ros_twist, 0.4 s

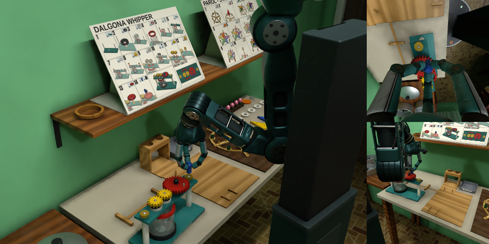R 267 110 1015, -1 2 -100, -91 41 2, 16, tips 0 -15 152, 14 8 152, -15 9 152. Base. Camera -525 797 1698, 68 -57 -45, -64 -77 0

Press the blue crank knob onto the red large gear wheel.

twist: {linear: {x: -0.027, y: 0.064, z: -0.012}, angular: {x: 0.02, y: 0.00, z: 0.23}}
gripper: {position: 0.001}
thumb: {thumb_x: 0.000, thumb_y: 0.000, thumb_z: 0.000}
index: {index_x: 0.000, index_y: 0.000, index_z: 0.000}
middle: {middle_x: 0.000, middle_y: 0.000, middle_z: 0.000}
cmd_vel: {linear: {x: 0.000, y: 0.000}, angular: {z: 0.000}}
